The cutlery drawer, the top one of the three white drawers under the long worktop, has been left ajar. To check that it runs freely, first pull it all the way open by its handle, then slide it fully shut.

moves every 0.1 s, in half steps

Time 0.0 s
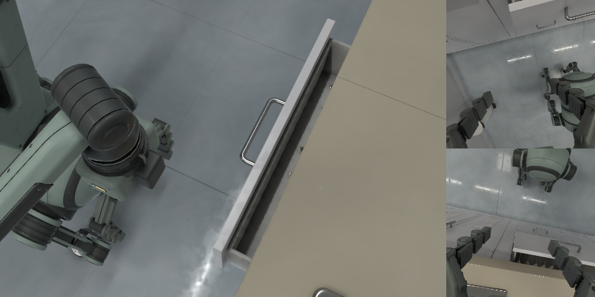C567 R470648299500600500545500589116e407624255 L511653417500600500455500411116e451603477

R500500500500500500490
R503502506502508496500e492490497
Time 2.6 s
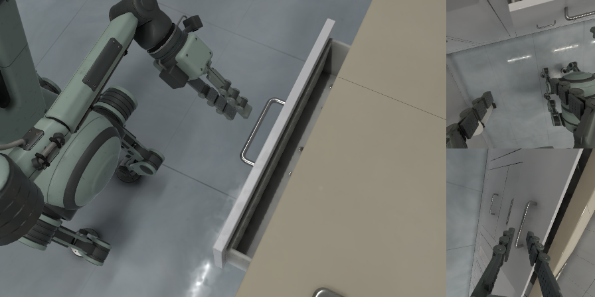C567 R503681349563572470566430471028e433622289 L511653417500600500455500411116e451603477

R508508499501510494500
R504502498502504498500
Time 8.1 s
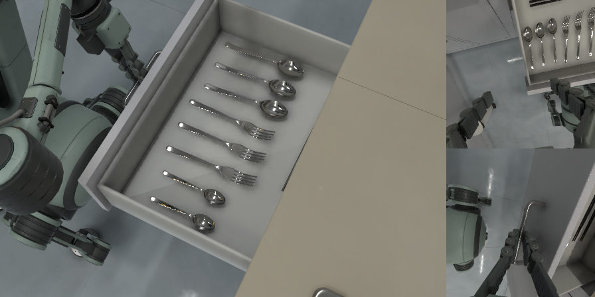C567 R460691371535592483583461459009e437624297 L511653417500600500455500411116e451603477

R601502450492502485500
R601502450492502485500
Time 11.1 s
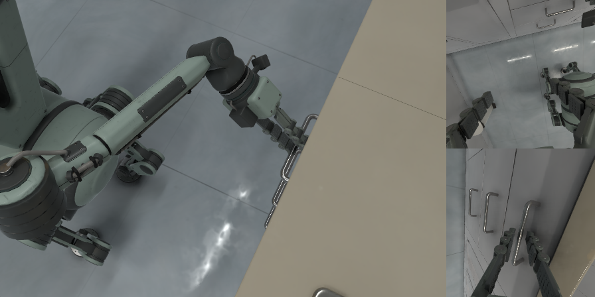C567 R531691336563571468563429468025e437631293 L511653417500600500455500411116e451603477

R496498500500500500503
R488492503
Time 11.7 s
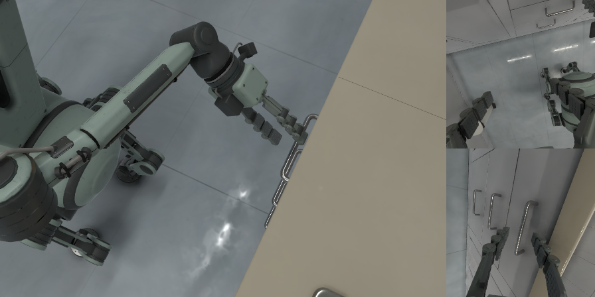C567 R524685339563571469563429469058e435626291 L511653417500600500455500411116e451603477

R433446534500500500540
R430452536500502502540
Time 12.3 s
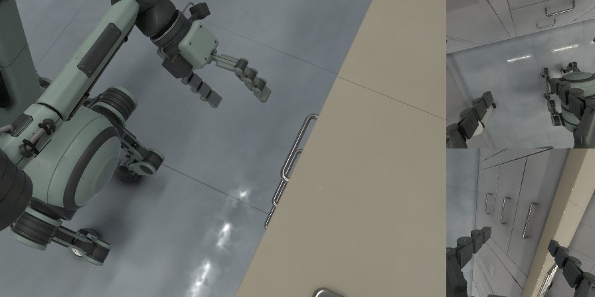C567 R505672349563571469563429468116e432616291 L511653417500600500455500411116e451603477

R494498503
hold
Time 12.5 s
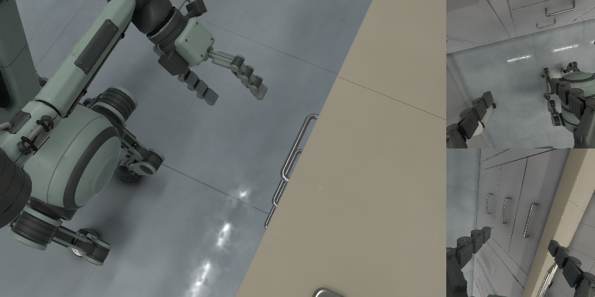C567 R504672349563571469563429468116e432615291 L511653417500600500455500411116e451603477

hold
hold
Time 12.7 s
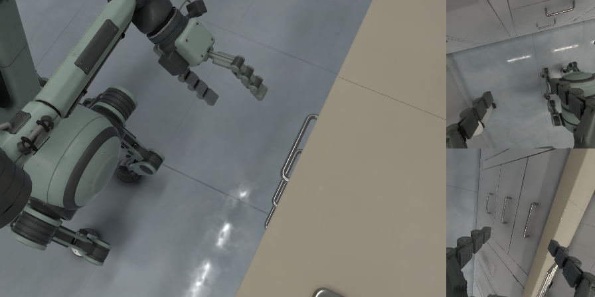C567 R504672349563571468563429468116e432616291 L511653417500600500455500411116e451603477

hold
hold
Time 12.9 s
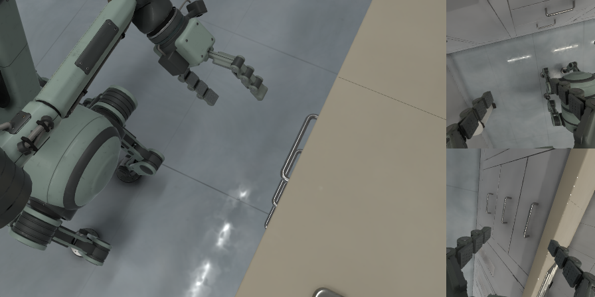C567 R504672349563571468563430468116e432616291 L511653417500600500455500411116e451603477

hold
hold
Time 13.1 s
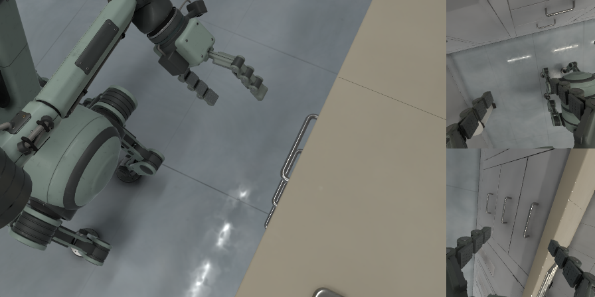C567 R504672349563571468563430468116e432616291 L511653417500600500455500411116e451603477

done
